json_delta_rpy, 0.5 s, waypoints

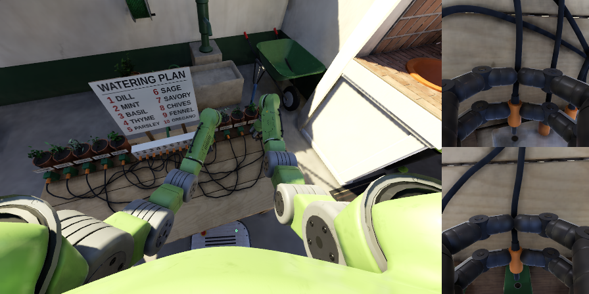R 602 -261 42, -6 -1 -100, -21 98 0, 0, tips 19 -8 132, 18 6 131, -18 11 130, -18 -12 130. L 522 85 41, -12 29 -95, -22 93 31, 0, tips 18 9 131, 18 -6 131, -18 -11 129, -18 11 129. Base. Camera 104 -5 762, 52 -3 -85, -6 -100 0

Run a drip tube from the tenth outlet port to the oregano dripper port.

{"right": {"position": {"x": 3.2, "y": 1.6, "z": 1.0}, "rotation": {"roll": 0.0, "pitch": -0.2, "yaw": 0.0}, "thumb": {"thumb_x": -0.6, "thumb_y": 20.3, "thumb_z": -17.9}, "index": {"index_x": 0.0, "index_y": -30.2, "index_z": -27.5}, "middle": {"middle_x": 0.0, "middle_y": -27.4, "middle_z": -22.1}, "ring": {"ring_x": 0.0, "ring_y": 28.4, "ring_z": -22.0}}, "left": {"position": {"x": 0.4, "y": 0.2, "z": 0.5}, "rotation": {"roll": 0.0, "pitch": -0.6, "yaw": -0.1}, "thumb": {"thumb_x": 0.0, "thumb_y": -20.5, "thumb_z": -17.0}, "index": {"index_x": 0.0, "index_y": 29.6, "index_z": -26.5}, "middle": {"middle_x": 0.0, "middle_y": 28.0, "middle_z": -21.3}, "ring": {"ring_x": 0.0, "ring_y": -28.1, "ring_z": -21.5}}}
